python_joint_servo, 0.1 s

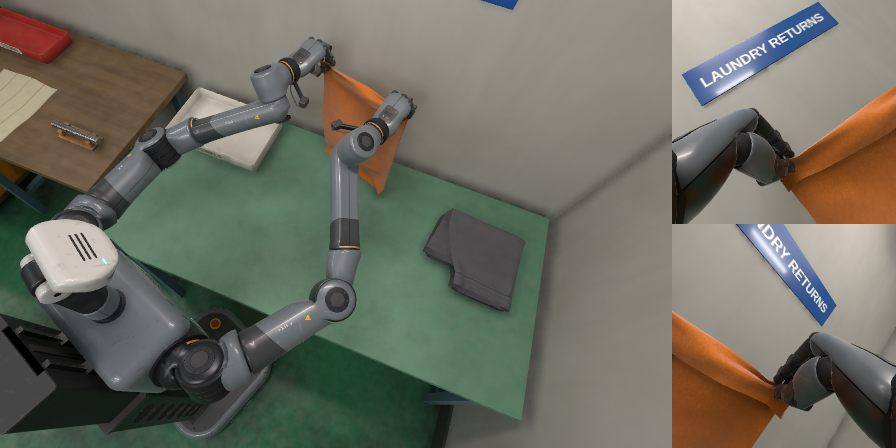R joints 80 39 -53 68 15 -47 63, 850 -118 438, 73 1 -69, 69 0 73, 0, tips 15 36 124, 24 52 125, 6 52 126, -13 47 121. L joints 76 36 -44 69 13 -50 56, 843 128 440, 72 0 -70, -70 -1 -72, 0, tips 17 -37 124, 24 -53 126, 6 -52 125, -13 -48 121. Torso joints 606. Base. Camera 178 -403 1162, 38 24 -90, 65 -75 8
right.servo_j([1.390, 0.676, -0.919, 1.180, 0.258, -0.814, 1.097])
right.gripper.move(0.000)
right.move_thumb(0.015, 0.036, 0.124)
right.move_index(0.024, 0.052, 0.125)
right.move_middle(0.006, 0.052, 0.126)
right.move_ring(-0.013, 0.047, 0.121)
left.servo_j([1.324, 0.635, -0.773, 1.211, 0.218, -0.876, 0.986])
left.gripper.move(0.000)
left.move_thumb(0.017, -0.037, 0.124)
left.move_index(0.024, -0.053, 0.126)
left.move_middle(0.006, -0.052, 0.125)
left.move_ring(-0.013, -0.048, 0.121)
torso.move(0.606)
base.move(0.000, 0.000, 0.000)

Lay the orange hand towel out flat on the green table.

right.servo_j([1.343, 0.714, -0.909, 1.281, 0.266, -0.870, 1.095])
right.move_thumb(0.021, 0.065, 0.111)
right.move_index(0.022, 0.031, 0.116)
right.move_middle(0.006, 0.040, 0.120)
right.move_ring(-0.013, 0.048, 0.121)
left.servo_j([1.275, 0.662, -0.762, 1.310, 0.231, -0.941, 0.983])
left.move_thumb(0.020, -0.066, 0.110)
left.move_index(0.022, -0.032, 0.116)
left.move_middle(0.006, -0.045, 0.120)
left.move_ring(-0.013, -0.049, 0.121)
